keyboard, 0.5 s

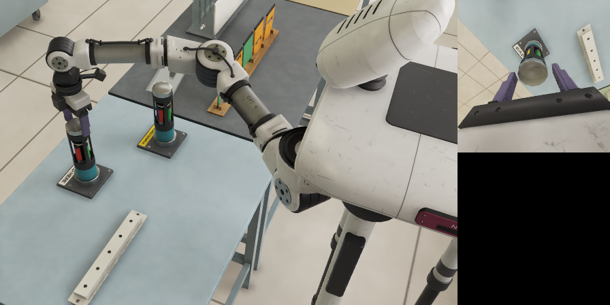R -359 975 1027, 0 100 0, 71 0 -71, 72. Base. Camera 1205, 3 72 69, 100 -5 0

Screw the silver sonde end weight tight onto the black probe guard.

> f1 q56
